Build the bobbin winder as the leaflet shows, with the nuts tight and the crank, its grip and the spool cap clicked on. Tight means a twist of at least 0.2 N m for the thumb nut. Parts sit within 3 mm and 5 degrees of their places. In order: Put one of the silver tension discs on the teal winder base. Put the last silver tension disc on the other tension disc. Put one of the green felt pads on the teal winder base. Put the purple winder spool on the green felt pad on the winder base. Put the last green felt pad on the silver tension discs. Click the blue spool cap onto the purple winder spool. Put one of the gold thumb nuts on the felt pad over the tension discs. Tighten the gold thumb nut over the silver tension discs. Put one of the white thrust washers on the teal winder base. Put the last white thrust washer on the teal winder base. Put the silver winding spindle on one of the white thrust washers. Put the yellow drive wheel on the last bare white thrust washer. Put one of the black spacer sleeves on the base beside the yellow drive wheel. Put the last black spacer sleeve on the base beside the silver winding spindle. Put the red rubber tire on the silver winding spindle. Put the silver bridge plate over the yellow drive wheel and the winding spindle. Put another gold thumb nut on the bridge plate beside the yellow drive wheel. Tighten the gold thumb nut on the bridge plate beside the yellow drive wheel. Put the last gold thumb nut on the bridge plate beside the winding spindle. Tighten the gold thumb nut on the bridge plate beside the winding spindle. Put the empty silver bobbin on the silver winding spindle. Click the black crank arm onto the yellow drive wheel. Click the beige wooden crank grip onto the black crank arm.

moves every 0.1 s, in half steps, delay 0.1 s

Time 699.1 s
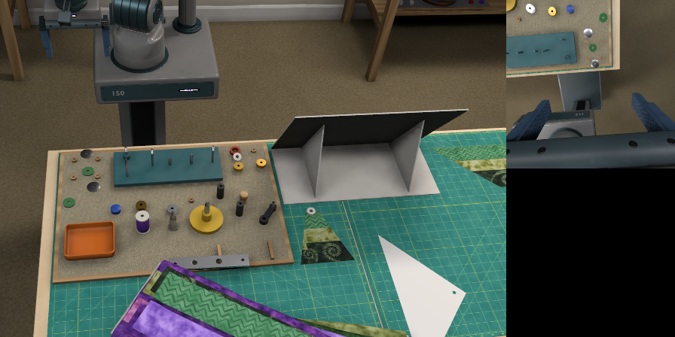C548 R417723526499600497401498485110e437654610

hold
B505500500
B518500500
B534500500
B544500499
B545500499
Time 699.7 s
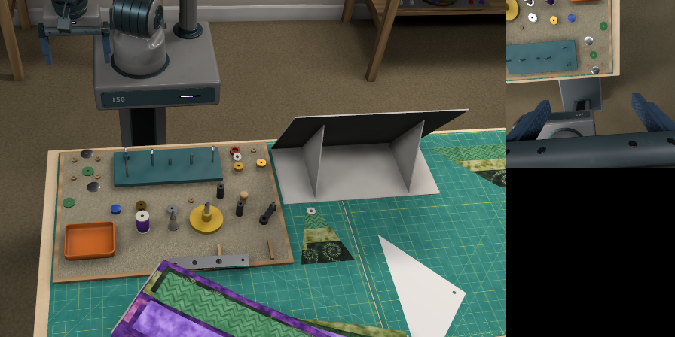C548 R419723517499600496401498485110e438654603

B535500499
B518500500
hold
hold
hold
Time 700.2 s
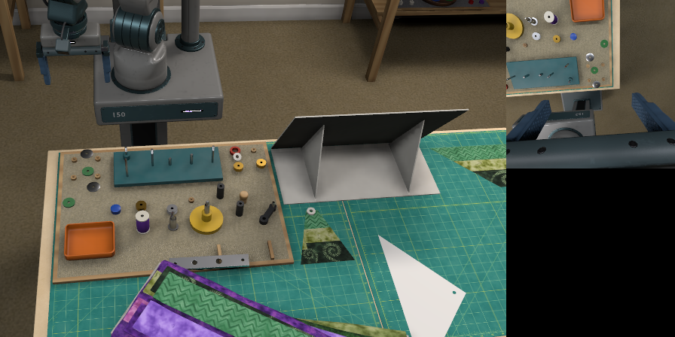C548 R421723506499600497401498485110e440654589

hold
hold
hold
R515498518498500499494
R535496536494498499483
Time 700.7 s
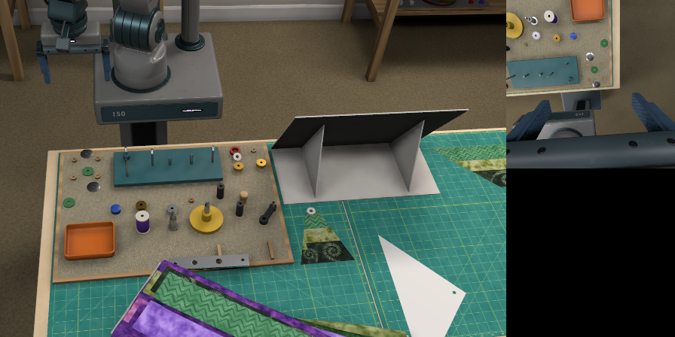C548 R421723505499600497401498485110e440654589

R557490557489498499500
R572486568488498498488
R582482574486498497500
R587480579485496494488
R591480579485496494500
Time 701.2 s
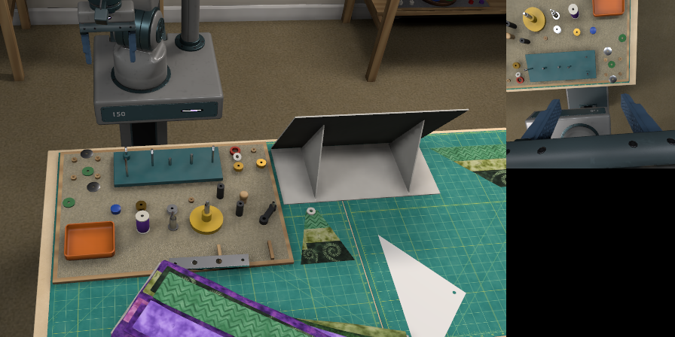C548 R441720524502599484401499483069e446658618

R586484571486498497500
R555490545492498498500e493524561
R521496516e469506519
R501500498e455496495
Re454496492
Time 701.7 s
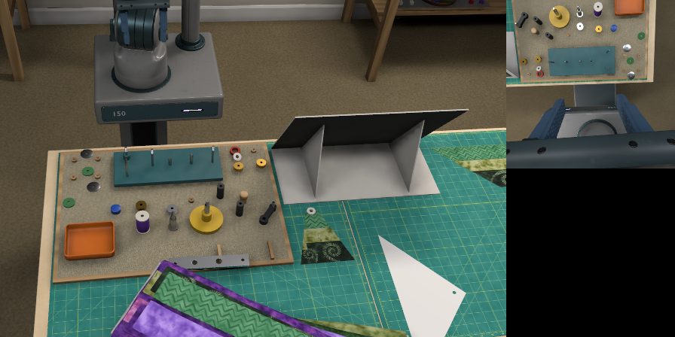C548 R453718534504597478402499481069e445663632

Re456498493
Re456500493
Re457500492
R509498508498500499488e461504501
R544494536494498499500e471518532
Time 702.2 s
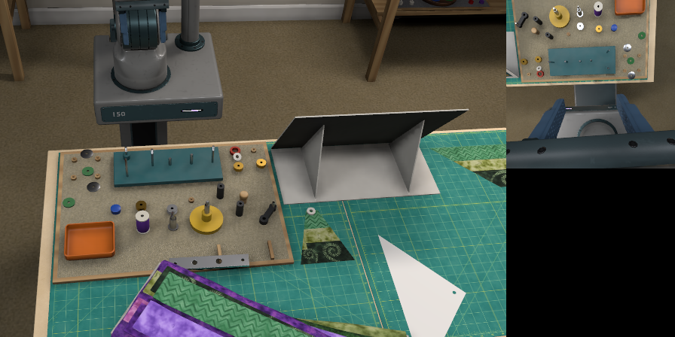C548 R453717534504597478402500481061e431663630

R564490554489498499500e475528548
R546492540e470520529
R515498513e462506499
R499502497501500498500e459498484
Re458498481
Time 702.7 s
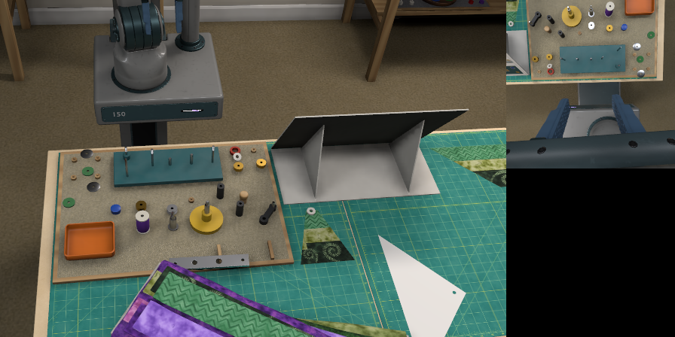C548 R462716542505596473402499481057e424667636

Re459500479
R515496513497500501488e464506491
R551490540492498498500e466514508
R581486568486496497484e451516502
R589484578484496496500e451514493
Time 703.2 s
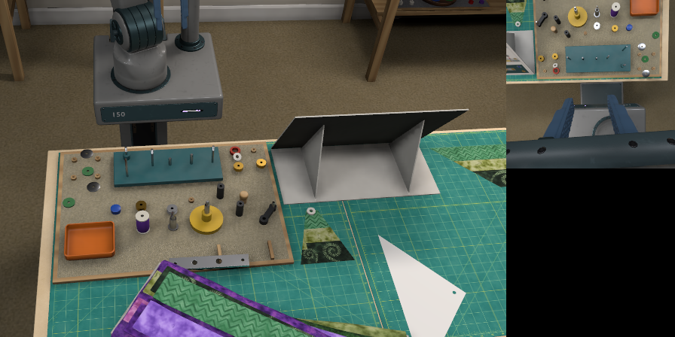C548 R472715550506594468402499479033e411669633

R588484577486498497487e469506490
R592486577486498497500e497500496
R592488577486496497490e513498505
R582488574486496497500e520498509
R567490561490498497500
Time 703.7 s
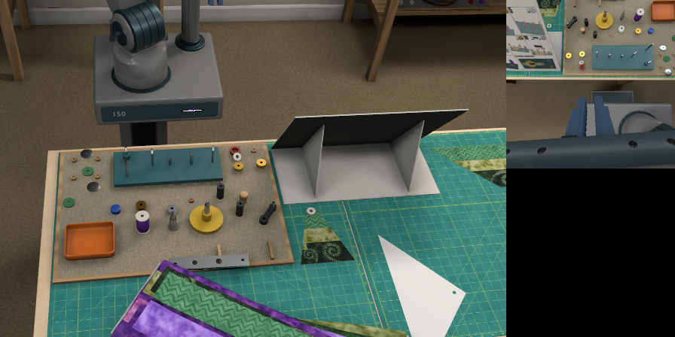C548 R494711570509589455403499477010e410669633

R551494545492498498500
R531496527
R514498512
R503500502501500498503
hold
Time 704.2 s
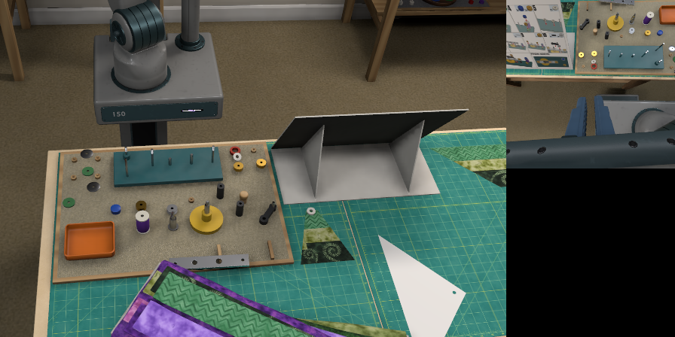C548 R502710577511587451403499477013e413669634

R500500500500500500495
hold
hold
hold
hold
R486510480503502499504
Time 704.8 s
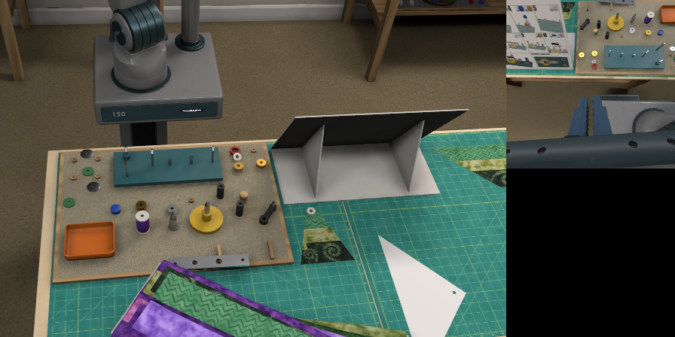C548 R502710577511587451403499477006e413669634

R472522459505506498509
R457532437510510499500
R449536423512514500506
R439542413513516501500
R435546408513516501506
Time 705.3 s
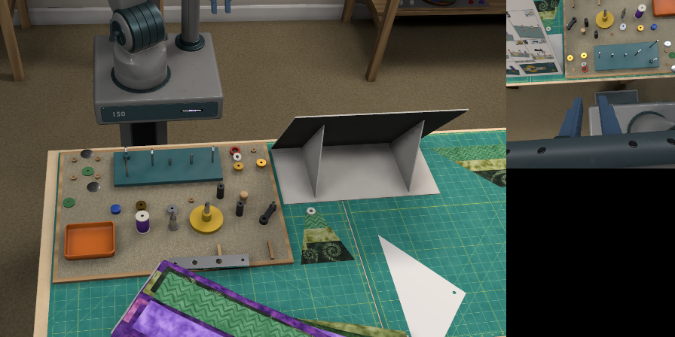C548 R491718560507591459401501486021e413667632

R436548406513516501500
R437548407512518500506
R435550411511518501500
R430550412512518502506
R429548414512518502500
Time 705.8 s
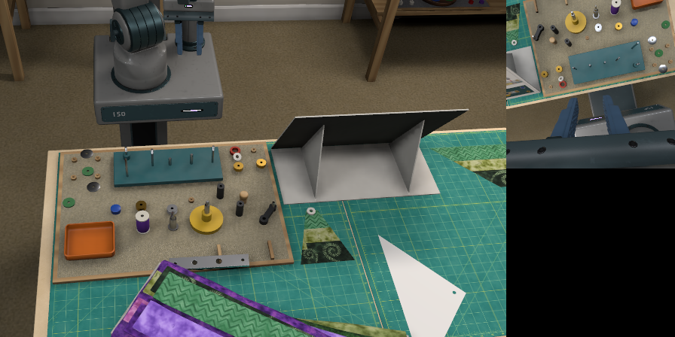C548 R473731536501595470400502502039e421661622

R433546414511518501505
R440540418510516503500
R447534422510514503500
R459528438507512504500
R473522458503508502500
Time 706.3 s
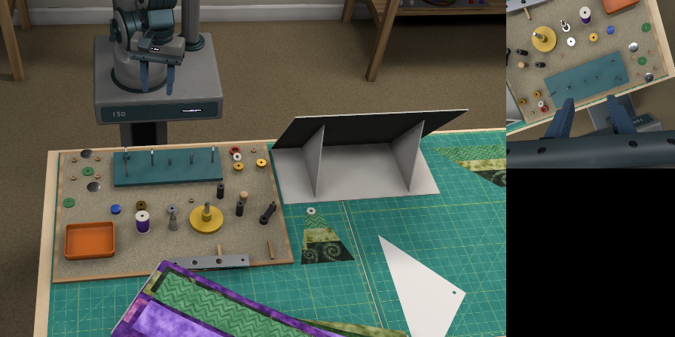C548 R459742516496598480401499516044e432655604

R487510479
R495502493500502500505
hold
R502500501500500500497
hold
